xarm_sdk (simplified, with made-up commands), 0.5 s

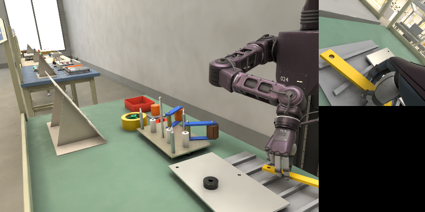R 418 222 45, -3 8 -100, 94 33 0, 16, tips 14 23 104, 21 52 105, 6 52 105, -9 35 47, -18 35 43. Base. Camera 968 615 445, -42 -86 -30, -89 46 -7
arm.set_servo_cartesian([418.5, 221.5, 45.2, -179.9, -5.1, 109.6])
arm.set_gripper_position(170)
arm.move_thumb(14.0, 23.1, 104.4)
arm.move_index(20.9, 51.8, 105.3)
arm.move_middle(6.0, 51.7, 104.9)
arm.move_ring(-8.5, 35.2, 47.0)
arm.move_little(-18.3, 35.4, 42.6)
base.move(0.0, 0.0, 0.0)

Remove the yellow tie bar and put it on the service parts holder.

arm.set_servo_cartesian([419.1, 219.1, 27.9, -180.1, -5.2, 109.6])
arm.set_gripper_position(14)
arm.move_thumb(17.5, 52.3, 92.3)
arm.move_index(17.8, 37.1, 99.5)
arm.move_middle(4.6, 37.6, 98.2)
arm.move_ring(-8.6, 35.4, 46.9)
arm.move_little(-18.0, 35.5, 42.4)
base.move(0.1, 0.0, 0.0)
